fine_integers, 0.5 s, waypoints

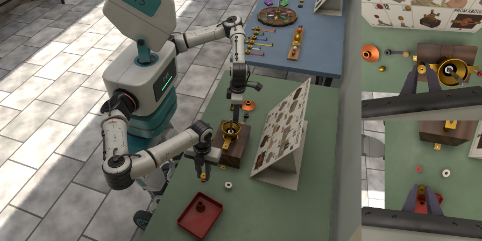R 393 -239 108, 0 0 -100, 100 1 0, 23. L 428 93 130, 0 0 -100, 22 -98 0, 23. Base. Camera 650 -856 1093, -33 62 -71, 92 39 -8
39289,-23932,10810,22052,22347,-38,2310,42845,9291,12985,-31225,-3437,2,2308,0,0,0

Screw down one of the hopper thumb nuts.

39292,-23921,10779,22052,22343,-62,1232,42931,9341,12903,-29815,9894,3,3808,1,3,2
